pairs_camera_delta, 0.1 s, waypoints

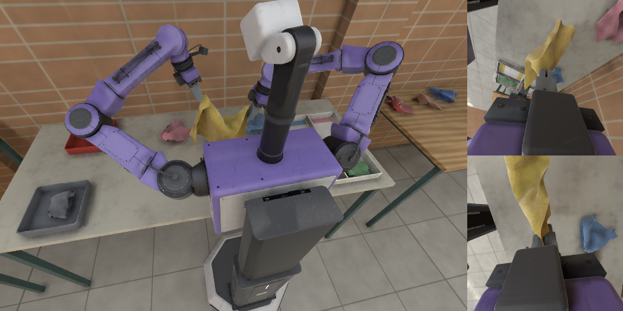R 74 -173 933, -33 66 67, -21 -75 63, 6. L -131 -220 804, 24 59 77, -52 -59 62, 2. Base. Camera 1667, 3 -65 -76

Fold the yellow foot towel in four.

R: position x=+13 y=-4 z=-2 rotation rx=+0.1 ry=+0.8 rz=-0.7 grip=-2 | L: position x=-3 y=+5 z=+5 rotation rx=-0.6 ry=-1.3 rz=+3.8 grip=+3 | base forward=+0 left=+0 turn_left=+0.0
